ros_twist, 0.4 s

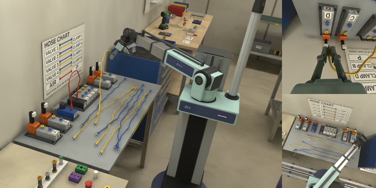R -253 -727 210, 8 -48 -87, 99 15 0, 11. Base. Camera 1712 33 1020, -86 -22 -46, -30 94 12

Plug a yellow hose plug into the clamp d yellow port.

twist: {linear: {x: -0.003, y: -0.064, z: -0.175}, angular: {x: -0.16, y: -0.01, z: -0.22}}
gripper: {position: 0.000}
cmd_vel: {linear: {x: 0.000, y: 0.000}, angular: {z: 0.000}}
